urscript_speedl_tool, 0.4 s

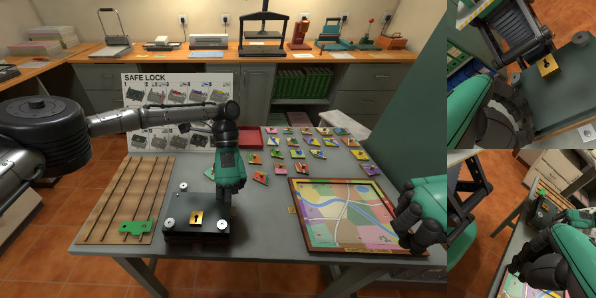R 287 304 123, 0 100 0, -100 0 8, 0, tips 16 58 118, 24 45 123, 5 41 121, -10 43 56, -22 42 51. L -6 430 307, 0 100 0, -8 0 100, 12, tips 15 -30 124, 24 -57 125, 6 -58 125, -11 -43 56, -22 -42 51. Base. Head 6 34. Camera 1306, -1 65 76, 100 1 0

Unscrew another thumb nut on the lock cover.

speedl(in_tool([0.000, 0.000, 0.000, 0.00, 0.00, 0.00]), a=5) # right
rq_move(255) # right
set_thumb([-0.001, -0.017, 0.010]) # right
set_index([0.001, 0.009, 0.003]) # right
set_middle([0.001, 0.011, 0.003]) # right
set_ring([0.000, -0.003, 0.003]) # right
set_little([0.002, -0.003, 0.003]) # right
speedl(in_tool([0.001, 0.001, -0.003, 0.00, 0.00, -0.49]), a=5) # left
rq_move(255) # left
set_thumb([0.000, 0.000, 0.000]) # left
set_index([0.000, 0.000, 0.000]) # left
set_middle([0.000, 0.000, 0.000]) # left
set_ring([0.000, 0.000, 0.000]) # left
set_little([0.000, 0.000, 0.000]) # left
set_base([0.000, 0.000, 0.000])
set_head([0.00, 0.00])
